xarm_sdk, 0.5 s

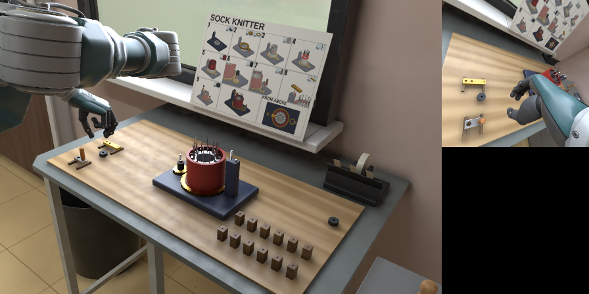R 436 129 125, -1 0 -100, 72 -69 0, 24, tips 15 27 124, 24 66 125, 7 66 125, -10 40 66, -21 39 59. Base. Camera -298 -619 636, 79 39 -48, 46 -89 4
arm.set_servo_cartesian([435.9, 128.5, 124.8, -179.9, 0.4, 46.0])
arm.set_gripper_position(210)
arm.move_thumb(15.3, 27.4, 124.4)
arm.move_index(23.5, 66.1, 125.4)
arm.move_middle(6.6, 66.2, 125.1)
arm.move_ring(-10.0, 40.4, 66.0)
arm.move_little(-21.1, 39.4, 59.4)
base.move(0.0, 0.0, 0.0)

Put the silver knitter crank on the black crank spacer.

arm.set_servo_cartesian([418.5, 189.3, 120.2, -180.0, 0.2, 81.3])
arm.set_gripper_position(207)
arm.move_thumb(15.5, 27.7, 124.4)
arm.move_index(23.5, 65.7, 125.5)
arm.move_middle(6.8, 66.7, 125.1)
arm.move_ring(-10.1, 40.3, 65.4)
arm.move_little(-20.8, 39.5, 59.5)
base.move(0.0, -0.1, 0.0)
